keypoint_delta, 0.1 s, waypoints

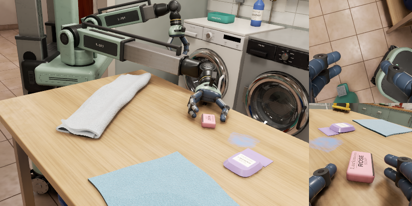R 192 431 868, -10 24 -96, -98 -17 6, 72, tips 0 -45 145, 12 44 146, -12 44 147. L 151 448 1628, 14 94 -32, -92 0 -39, 60, tips 0 39 145, 12 -38 147, -12 -37 147. Camera 452, 2 42 91, 100 -5 0

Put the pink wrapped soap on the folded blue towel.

R499499500464495503541508497t500521500i500479500m500479500 L500500500495500498504500501t500500500i500500500m500500500
